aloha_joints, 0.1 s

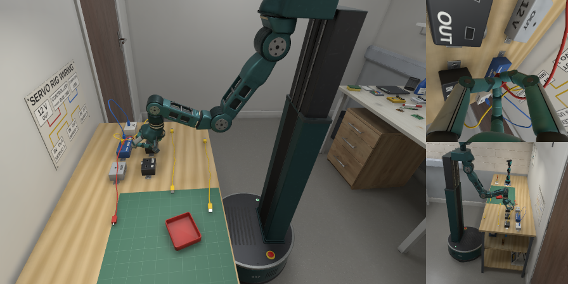R joints -6 23 90 -6 -110 12, 599 12 80, 67 -16 -72, 73 -4 68, 4, tips 0 1 142, 13 7 150, -13 8 150. Torso joints 654. Base. Camera 324 857 701, -6 -82 -57, -100 3 6
[-0.111, 0.395, 1.569, -0.107, -1.927, 0.214, 0.02, 0.000, 0.001, 0.142, 0.013, 0.007, 0.150, -0.013, 0.008, 0.150, 0.654, 0.000, 0.000, 0.000]

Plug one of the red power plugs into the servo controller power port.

[-0.089, 0.463, 1.455, -0.104, -1.880, 0.195, 0.13, 0.000, 0.002, 0.142, -0.025, -0.010, 0.115, 0.024, -0.009, 0.117, 0.654, 0.000, 0.000, 0.000]
